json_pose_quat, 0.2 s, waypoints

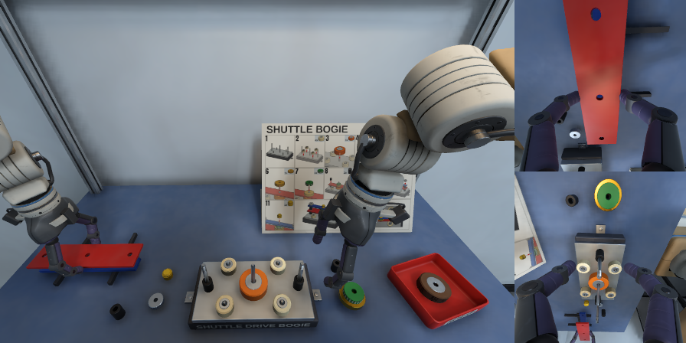R 346 -121 144, 0 20 -98, -100 -1 0, 66, tips 0 -42 146, 0 41 146. L 404 373 73, 1 -8 -100, 100 2 1, 49, tips 0 32 146, 0 -33 146. Base. Camera 112 1 506, 81 -1 -59, -1 -100 0
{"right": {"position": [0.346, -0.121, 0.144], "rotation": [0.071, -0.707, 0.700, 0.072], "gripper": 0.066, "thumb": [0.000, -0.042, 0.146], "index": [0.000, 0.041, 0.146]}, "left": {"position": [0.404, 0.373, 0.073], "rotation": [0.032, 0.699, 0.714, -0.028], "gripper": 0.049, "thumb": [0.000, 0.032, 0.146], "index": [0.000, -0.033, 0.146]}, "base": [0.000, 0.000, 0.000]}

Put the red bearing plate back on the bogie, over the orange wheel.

{"right": {"position": [0.346, -0.093, 0.141], "rotation": [0.074, -0.707, 0.700, 0.073], "thumb": [0.000, -0.041, 0.146]}, "left": {"position": [0.389, 0.331, 0.108], "rotation": [0.031, 0.702, 0.711, -0.030], "gripper": 0.034, "thumb": [0.000, 0.001, 0.135], "index": [0.000, 0.012, 0.127]}}
